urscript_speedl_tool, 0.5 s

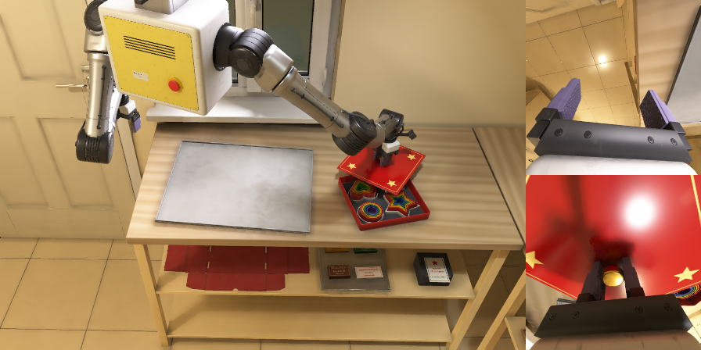R 438 1240 1389, 0 100 0, 43 0 -90, 29. L -513 1171 1507, 0 100 0, 92 0 -40, 94. Base. Camera 1319, 0 69 72, 100 0 0

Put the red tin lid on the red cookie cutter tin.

speedl(in_tool([-0.064, 0.112, 0.000, 0.00, 0.01, 0.67]), a=5) # right
rq_move(191) # right
speedl(in_tool([0.000, 0.000, 0.000, 0.00, 0.00, 0.00]), a=5) # left
rq_move(0) # left
set_base([0.000, 0.000, 0.000])
